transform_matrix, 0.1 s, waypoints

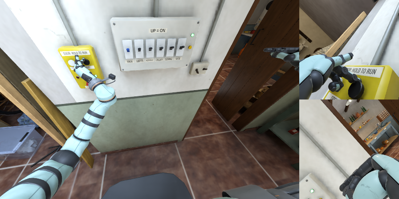R 348 -426 1398, 71 70 1, 70 -71 2, 0, tips 18 37 68, 15 38 104, 5 37 62. L 591 217 1301, 96 14 22, 24 -80 -55, 0, tips 45 -73 75, 25 -44 106, 5 -37 62. Camera 84 -12 1501, 71 -12 -69, -16 -99 1
right matrix: -0.026 0.704 0.709 0.348 0.010 -0.709 0.705 -0.426 1.000 0.025 0.012 1.398; gripper: 0.000; thumb: 0.018 0.037 0.068; index: 0.015 0.038 0.104; middle: 0.005 0.037 0.062
left matrix: -0.103 0.242 0.965 0.591 -0.588 -0.797 0.137 0.217 0.802 -0.553 0.224 1.301; gripper: 0.000; thumb: 0.045 -0.073 0.075; index: 0.025 -0.044 0.106; middle: 0.005 -0.037 0.062

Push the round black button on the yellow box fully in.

right matrix: -0.096 0.698 0.709 0.364 0.044 -0.709 0.704 -0.432 0.994 0.099 0.037 1.375; index: 0.014 0.040 0.104
left matrix: -0.102 0.231 0.968 0.593 -0.593 -0.795 0.127 0.212 0.798 -0.561 0.218 1.298; thumb: 0.027 -0.039 0.066; index: 0.013 -0.026 0.098; middle: 0.005 -0.036 0.063
